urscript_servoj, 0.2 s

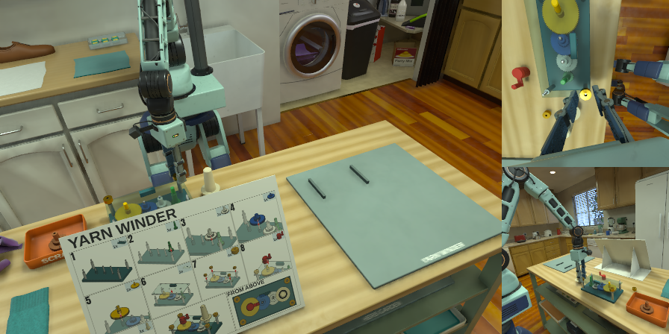R joints 2 22 -15 124 9 35 50, 404 -101 89, 0 0 -100, -96 -28 0, 35. Torso joints 381. Base. Camera 1270 -192 740, -74 28 -61, 39 92 -6
servoj([0.0380, 0.3821, -0.2554, 2.1714, 0.1621, 0.6073, 0.8744])
rq_move(190)
set_torso([0.381])
set_base([0.000, 0.000, 0.0000])

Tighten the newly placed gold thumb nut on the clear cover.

servoj([0.1354, 0.3760, -0.1427, 2.1693, 0.0868, 0.6020, 0.4641])
set_base([0.000, 0.000, 0.0001])
